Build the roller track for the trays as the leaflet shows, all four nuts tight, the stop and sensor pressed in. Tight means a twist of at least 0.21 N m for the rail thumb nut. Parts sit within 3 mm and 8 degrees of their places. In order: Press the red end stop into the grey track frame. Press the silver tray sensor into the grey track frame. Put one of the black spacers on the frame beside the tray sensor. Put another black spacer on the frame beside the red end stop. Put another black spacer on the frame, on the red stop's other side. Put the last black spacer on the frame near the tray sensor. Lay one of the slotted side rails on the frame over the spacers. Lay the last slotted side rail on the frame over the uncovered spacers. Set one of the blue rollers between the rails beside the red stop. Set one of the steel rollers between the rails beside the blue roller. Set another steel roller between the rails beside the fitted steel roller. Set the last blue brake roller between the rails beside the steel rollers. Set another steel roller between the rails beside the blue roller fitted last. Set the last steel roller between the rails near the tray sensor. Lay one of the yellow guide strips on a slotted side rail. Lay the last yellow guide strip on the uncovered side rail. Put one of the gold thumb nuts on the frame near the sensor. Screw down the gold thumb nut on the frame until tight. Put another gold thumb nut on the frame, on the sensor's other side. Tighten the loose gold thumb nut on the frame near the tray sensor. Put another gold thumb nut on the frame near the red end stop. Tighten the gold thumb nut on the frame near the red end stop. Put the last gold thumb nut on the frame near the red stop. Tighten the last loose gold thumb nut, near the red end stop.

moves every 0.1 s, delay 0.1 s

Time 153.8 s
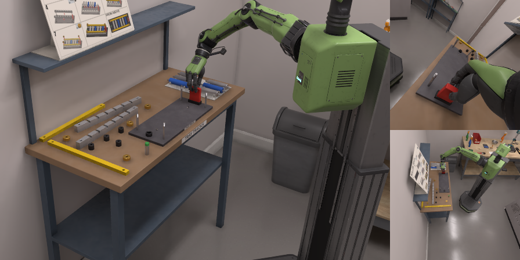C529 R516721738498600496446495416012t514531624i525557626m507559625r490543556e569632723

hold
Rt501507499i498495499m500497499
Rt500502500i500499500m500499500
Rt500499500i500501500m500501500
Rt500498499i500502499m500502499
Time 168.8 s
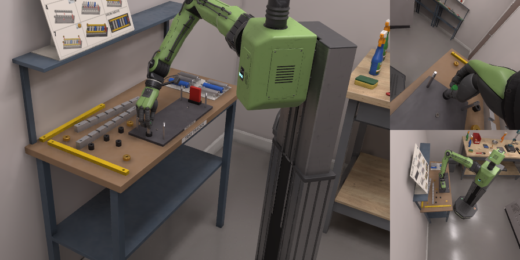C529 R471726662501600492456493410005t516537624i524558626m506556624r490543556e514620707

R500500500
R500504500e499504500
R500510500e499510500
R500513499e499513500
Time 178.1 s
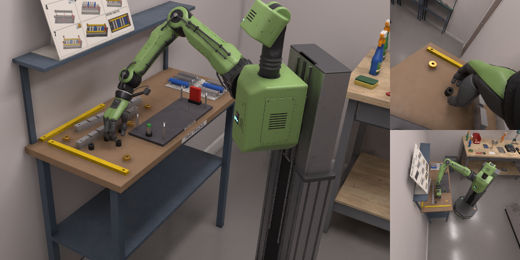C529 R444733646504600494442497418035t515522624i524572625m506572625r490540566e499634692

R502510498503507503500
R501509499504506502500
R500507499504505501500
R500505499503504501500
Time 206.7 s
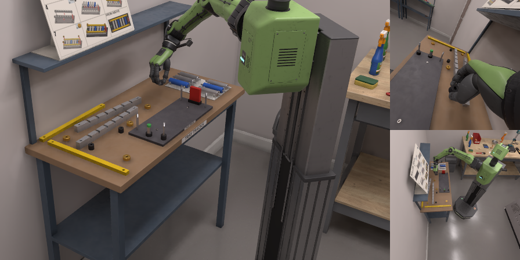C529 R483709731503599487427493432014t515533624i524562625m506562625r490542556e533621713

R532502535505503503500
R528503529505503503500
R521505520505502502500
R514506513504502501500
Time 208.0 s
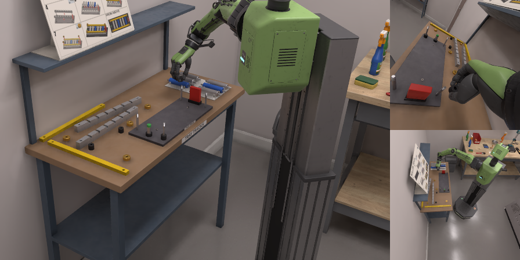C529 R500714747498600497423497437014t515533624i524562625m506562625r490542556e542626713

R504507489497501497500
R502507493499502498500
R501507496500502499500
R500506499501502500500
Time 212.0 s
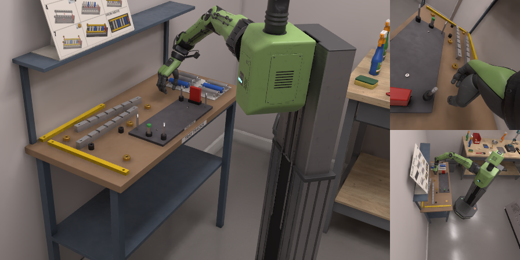C529 R482727745504600506421507439032t515523624i524571626m506570625r490540566e530635712

R470499460495499500500
R474498457494498500500
R476496456494497500500
R477494455494496500500
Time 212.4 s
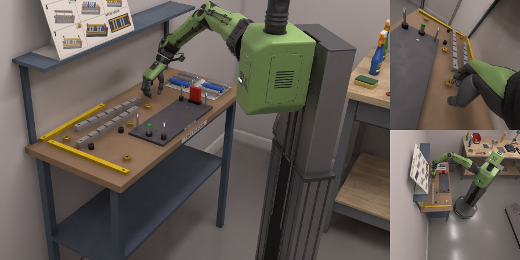C529 R468727729504600499423503437035t515522624i524571626m506572625r490540566e524631711

R478492455495496499500
R479491455496496499500
R479490454496496500500
R480489454497497500500
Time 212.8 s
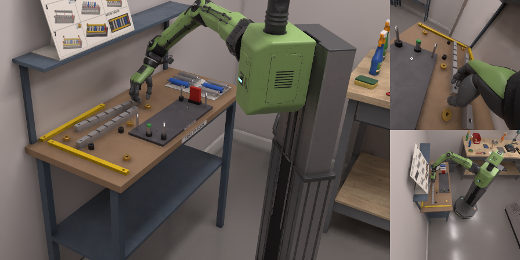C529 R458723710505600493427499432035t515522624i524571626m506572625r490540566e517626709

R481488454498497500500
R483487454498497501500
R484484455499497501500
R485482457499497501500
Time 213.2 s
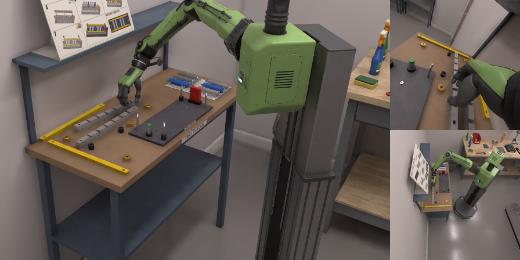C529 R449718690505599490430497429035t515522624i524571626m506572625r490540566e511620705

R487482463500497501500
R489483472500497500500
R493488483
R497494493
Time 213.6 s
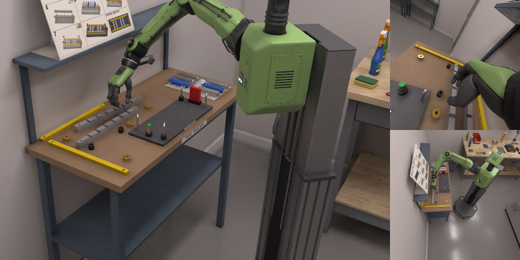C529 R442711676505599491433497426035t515522624i524572626m506572625r490540566e505613701

hold
hold
hold
R500502499
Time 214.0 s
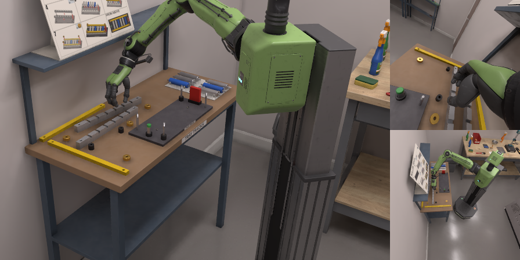C529 R442710675505599491433497426035t515522624i524572626m506572625r490540566e505613701

R500508499e501508501
R500516500e501516501
R500523500e501521501
R500528500e500524500
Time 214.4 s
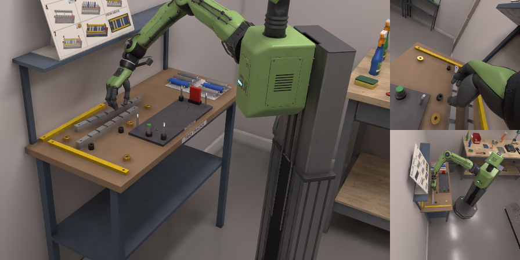C529 R442715675505599491433497426035t515522624i524572626m506572625r490540566e506620701

R499528500e500524500
R499525499e500523500
R499523499499499500500e500522500
R498519499e500521500
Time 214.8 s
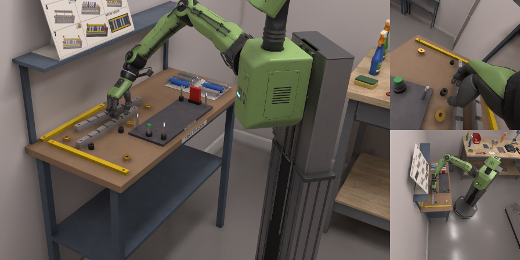C529 R442726675505600492433497426035t515522624i524572626m506572625r490540566e506630701

R498512500e500516500
hold
hold
hold
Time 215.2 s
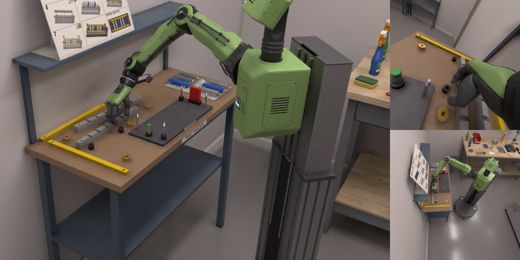C529 R442730675505599491433496426035t515522624i524572626m506572625r490540566e505634701

hold
hold
hold
hold
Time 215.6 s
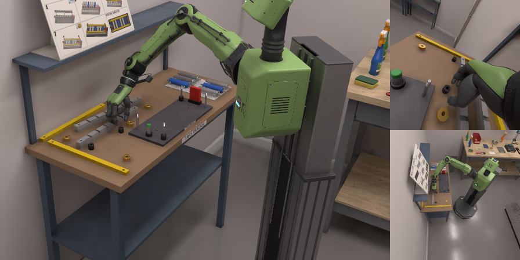C529 R442730675505599491433496426035t515522624i524572626m506572625r490540566e506634701

hold
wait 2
R502504493501502500500
R503508487502503501500
R503510488503505502500
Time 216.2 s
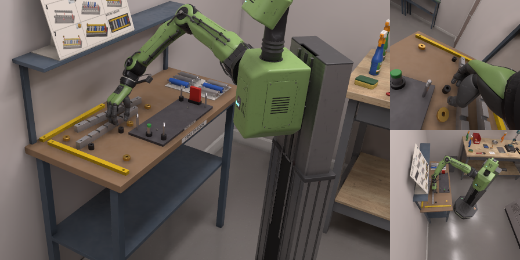C529 R442732674505600492432497427035t515522624i524572626m506572625r490540566e505634701

R502510493503506502500
R502511497503507502500
R501510499504507502500
R501507499504505502500
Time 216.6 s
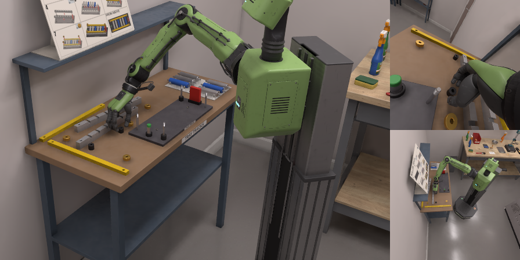C529 R443736671501600496425499433035t515522624i524572626m506572625r490540566e506634701

R500505499503504501500
hold
hold
hold
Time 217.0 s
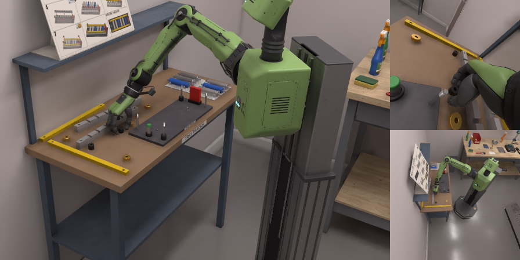C529 R443738671500600500422500437035t515522624i524572626m506572625r490540566e505634701

Rt500505500i500494500m500495500
hold
Ri500494499m500495500
Rt500503500i500494499m500495500
Rt500503500i500495500m500495500
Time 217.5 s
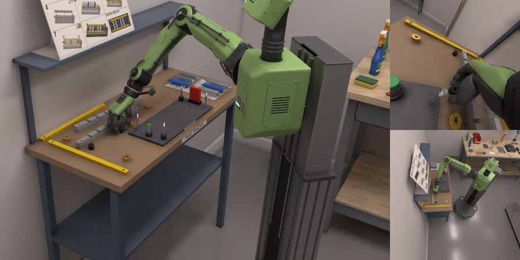C529 R443738671500600500422500437024t515526624i524565625m506566625r490540566e505634701

Rt500504500m500495500
Rt500504500i500496500m500495500
Rt500504500i500495500m500495500
Rt500501500i500499500m500499500
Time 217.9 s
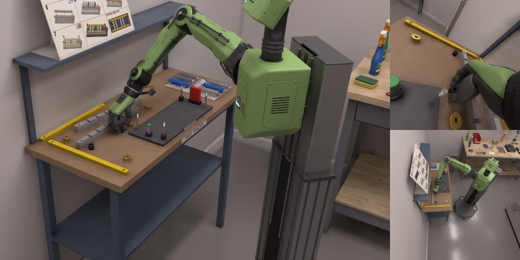C529 R443738671500600500422500437016t515529624i524560626m506561626r490540566e505634701

Rt500505499i499498499m500498499r500500499
Rt501510497i499497498m500497498r500500497
Ri499496498m500496498
Rt501511497i499495499m500494498r500500497
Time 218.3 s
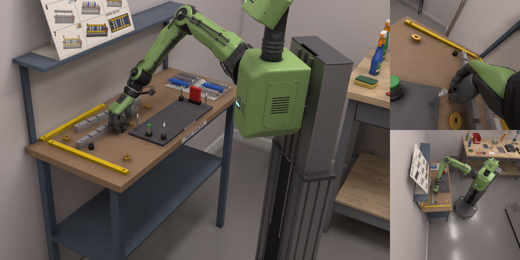C529 R443738671500600500422500437014t515531624i524560625m506560625r490540564e505634701

Rt500509498i499494499r500500497
hold
Rr500500497
hold
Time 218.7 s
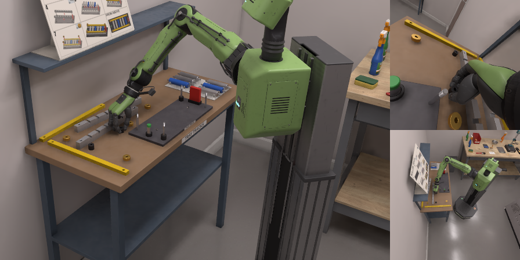C529 R443738671500600500422500437013t515530624i524559626m507560625r490540561e505634701

R500498499t501511497r500501497
R500493499e501493500
R500485500e501486501
R501478500r500501498e501480501
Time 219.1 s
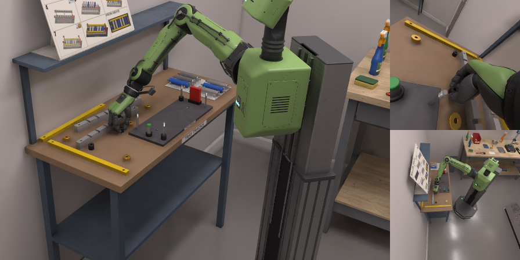C529 R443736671500600500422500437013t515531624i524559626m507560626r490541557e505631701

R501472500e501477501
R501471500e501477501
R501473500e501478500
R502475500e500478500
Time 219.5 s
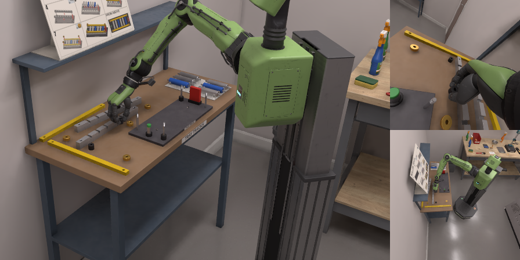C529 R442725671500600499423499437013t515531624i524559626m507560626r490542556e505621701

R502475500e500478500
R502475501e500478500
R502475501e501478500
R502479500e500479500
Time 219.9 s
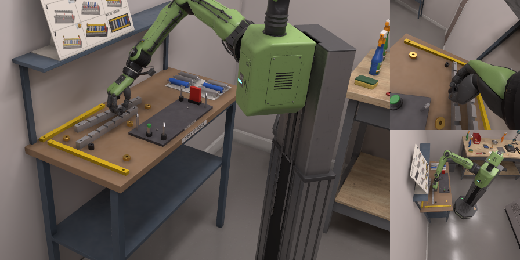C529 R442715671500600499423499437013t515531624i524559626m507560626r490542556e505611701

R502485500e500483500
hold
hold
hold
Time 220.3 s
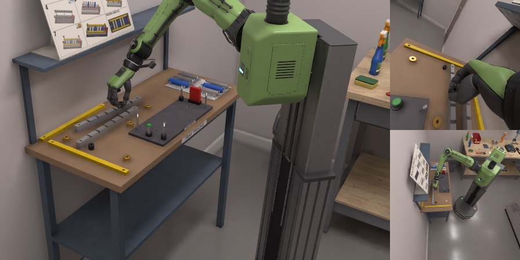C529 R443710671500600500422500437013t515531624i524559626m507560626r490542556e505607701

hold
hold
B499500500
B492500499
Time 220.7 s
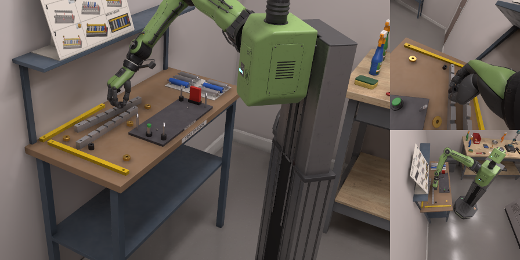C529 R443710671500600500422500437013t515531624i524559626m507560626r490542556e505607701

B481500497
B468500495
R505497501500500501500 B457500493
B447500491
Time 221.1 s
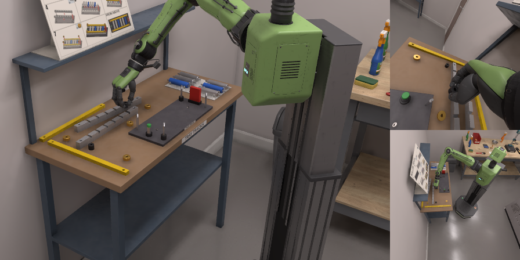C529 R452711675501600500422500438013t515531624i524559626m507560626r490542556e518607705

B440501490
B437501490
B436501491
B437500492
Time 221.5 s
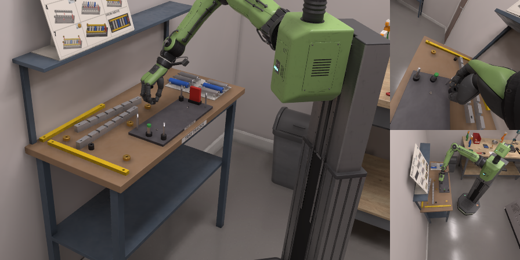C529 R481710685500600500420500440013t515531624i524559626m507560626r490542556e548607714

B442500492
B449500492
B458500492
B469500495
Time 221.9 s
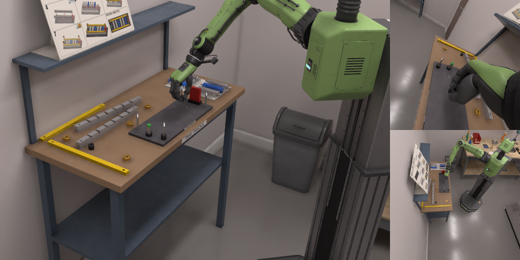C529 R506710693500600500419500442013t515531624i524559626m507560626r490542556e572607720

B482500497
hold
hold
hold
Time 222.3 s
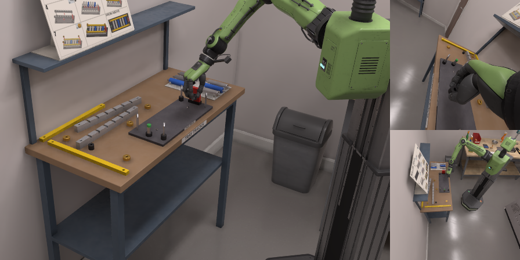C529 R513710695500600500418500443013t515531624i524559626m507560626r490542556e577607721

hold
hold
R503501514498499500500
R503503529497498500500
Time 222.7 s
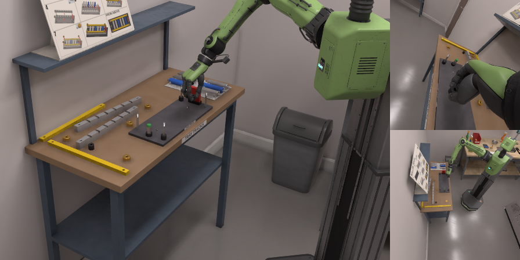C529 R513710695500600500418500442013t515531624i524559626m507560626r490542556e578608722

R506503542495497499500
R511501548494495499500
R515499550495495499500
R516497548497495500500
